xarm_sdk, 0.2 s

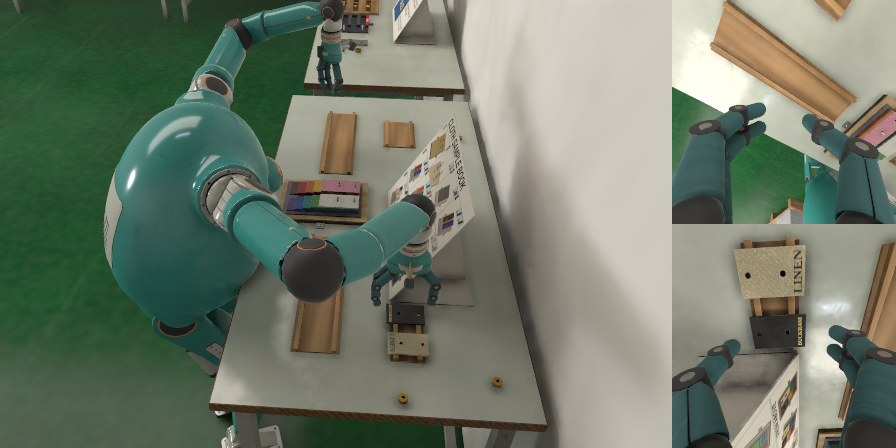R 356 -389 926, -1 0 -100, -92 39 1, 98, tips 0 -58 145, 12 57 147, -12 57 147. L 450 380 1042, 0 0 -100, 13 -99 0, 40, tips 0 29 145, 12 -28 146, -12 -28 146. Base. Camera -58 -1113 1813, 26 72 -64, 94 -33 1
right.set_servo_cartesian([355.6, -389.4, 926.3, 179.5, 0.1, -112.8])
right.set_gripper_position(661)
right.move_thumb(0.0, -58.4, 145.5)
right.move_index(11.5, 56.6, 146.5)
right.move_middle(-11.5, 57.0, 146.8)
left.set_servo_cartesian([449.7, 380.2, 1042.5, 179.9, 0.3, 7.3])
left.set_gripper_position(269)
left.move_thumb(0.0, 29.2, 145.5)
left.move_index(11.5, -27.8, 146.4)
left.move_middle(-11.5, -27.8, 146.5)
base.move(0.0, 0.0, 0.0)

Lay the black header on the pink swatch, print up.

right.set_servo_cartesian([363.4, -386.8, 904.4, 179.7, 0.1, -112.9])
right.set_gripper_position(664)
right.move_thumb(0.0, -57.8, 145.4)
right.move_index(11.5, 56.9, 146.5)
right.move_middle(-11.5, 56.7, 146.7)
left.set_servo_cartesian([449.6, 380.3, 1042.4, 179.9, 0.3, 7.3])
left.set_gripper_position(267)
left.move_thumb(0.0, 28.7, 146.0)
left.move_index(11.5, -27.4, 146.3)
left.move_middle(-11.5, -28.0, 146.4)
base.move(-0.1, 0.1, 0.0)
